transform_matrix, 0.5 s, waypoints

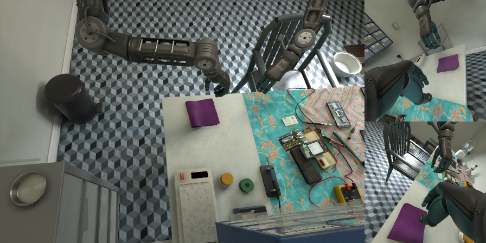R 425 155 165, 1 -19 -98, 5 98 -19, 22, tips 15 28 124, 21 65 125, 4 65 125, -13 66 121. L 406 384 143, 14 -15 -98, -63 75 -21, 24, tips 15 -27 124, 21 -66 125, 4 -66 125, -13 -66 121. Base. Camera 861 -62 859, -40 10 -91, 10 99 7
right matrix: -0.999 0.048 0.008 0.425 0.046 0.980 -0.195 0.155 -0.018 -0.194 -0.981 0.165; gripper: 0.022; thumb: 0.015 0.028 0.124; index: 0.021 0.065 0.125; middle: 0.004 0.065 0.125; ring: -0.013 0.066 0.121
left matrix: -0.761 -0.632 0.144 0.406 -0.648 0.747 -0.148 0.384 -0.015 -0.206 -0.978 0.143; gripper: 0.024; thumb: 0.015 -0.027 0.124; index: 0.021 -0.066 0.125; middle: 0.004 -0.066 0.125; ring: -0.013 -0.066 0.121
base: 0.000 0.000 0.000

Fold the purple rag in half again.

right matrix: -0.996 0.093 -0.005 0.420 0.093 0.991 -0.097 0.128 -0.005 -0.097 -0.995 0.183; gripper: 0.021
left matrix: -0.761 -0.632 0.144 0.406 -0.648 0.747 -0.147 0.384 -0.015 -0.205 -0.979 0.143
